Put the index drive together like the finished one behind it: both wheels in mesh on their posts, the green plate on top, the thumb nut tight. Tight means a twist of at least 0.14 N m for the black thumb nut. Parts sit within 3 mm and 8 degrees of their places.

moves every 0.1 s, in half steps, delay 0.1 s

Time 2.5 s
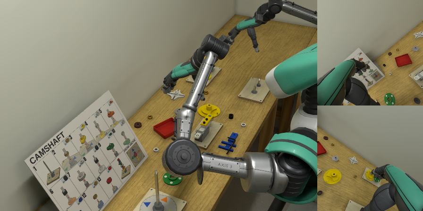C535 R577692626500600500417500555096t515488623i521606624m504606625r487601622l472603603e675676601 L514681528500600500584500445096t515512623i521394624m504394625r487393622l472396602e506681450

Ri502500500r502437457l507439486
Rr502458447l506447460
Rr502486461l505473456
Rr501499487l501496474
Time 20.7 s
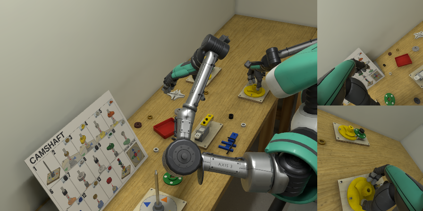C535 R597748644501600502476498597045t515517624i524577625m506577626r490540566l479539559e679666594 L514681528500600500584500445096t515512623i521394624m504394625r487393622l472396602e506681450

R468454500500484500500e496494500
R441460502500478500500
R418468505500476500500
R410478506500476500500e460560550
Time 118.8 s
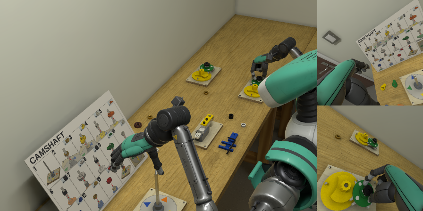C535 R605749657500600501430499571002t499534625i529559625m506544570r490540563l479540557e673746590 L478688450500600500595500468096t515512623i521394624m504394625r487393622l472396602e532699391

Ri496494499
Rt509505500i495495498
Rt510505499i495495497
Rt511506498i494495497
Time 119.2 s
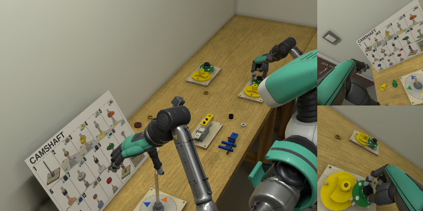C535 R605749657499600501430499571005t502532625i526560625m506544570r490540563l479540557e673746590 L478688450500600500595500468096t515512623i521394624m504394625r487393622l472396602e532699391

Rt512507498i494494497
Rt512507498i494494498
Rt511509498i494493498
Rt510510497
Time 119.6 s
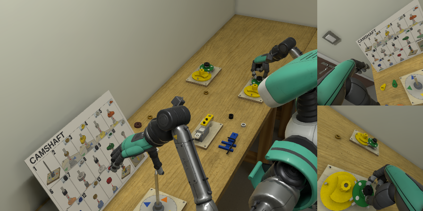C535 R605749657499600501430499571011t510528625i519564625m506544570r490540563l479540557e673746590 L478688451500600500595500468096t515512623i521394624m504394625r487393622l472396602e532699391

Rt505500500i496501500
Rt503498500i498503500
Rt502496500i499505500
Rt499497499i501504499
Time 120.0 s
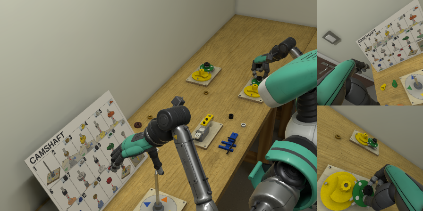C535 R605749657499600501430499571015t514525625i515567626m506544570r490540563l479540557e673746590 L478688450500600500595500468096t515512623i521394624m504394625r487393622l472396602e532699391

Rt493499500i507501500
Rt487504500i513497500
Rt485508500i514493500
Rt490509500i509492500
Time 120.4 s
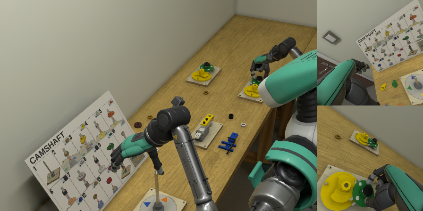C535 R605749657500600501430499571013t502527625i528566625m506544570r490540563l479540557e673745590 L478688450500600500595500468096t515512623i521394624m504394625r487393622l472396602e532699391

Rt499509499i502492499
Rt506510499i496490498
Rt509510499i494490497
Rt509506500i495494498
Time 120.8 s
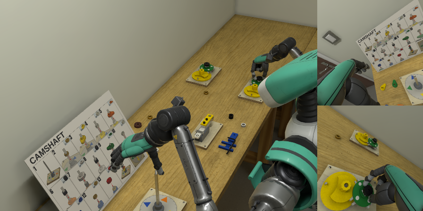C535 R605749657500600501430499571001t500535624i529558625m506544570r490540563l479540557e673745590 L478688450500600500595500468096t515512623i521394624m504394625r487393622l472396602e532699391

Rt509505500
Rt510505500i495495498
Rt510505499i494495498
Rt511506498i493495497
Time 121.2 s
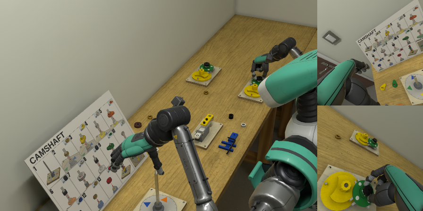C535 R605749657499600501430499571005t502532625i526561625m506544570r490540563l479540557e673745590 L478688450500600500595500468096t515512623i521394624m504394625r487393622l472396602e532699391

Rt512507498i493494497
Rt512508498i494493497
Rt511509498i495492498
hold
